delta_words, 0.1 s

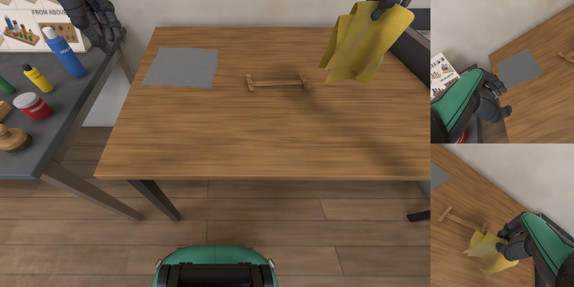R 300 130 385, -1 100 0, 10 0 100, 0, tips 15 39 123, 23 52 126, 4 51 125, -13 47 121, -27 49 109. L -189 155 327, 17 98 8, 1 8 -100, 30, tips 15 -24 125, 21 -69 125, 4 -69 126, -13 -69 122, -27 -71 109. Base. Head 0 43. Camera 388, 0 83 55, 100 0 0

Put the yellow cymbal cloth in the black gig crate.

R right 22 up 1 away 1 cw 6t503518493i497487495m501494497r500501500l500501500 L right 2 down 1 away 1 tipaway 0 open 1t500501500i500500501m500500500r500500500l500500500 B500500500
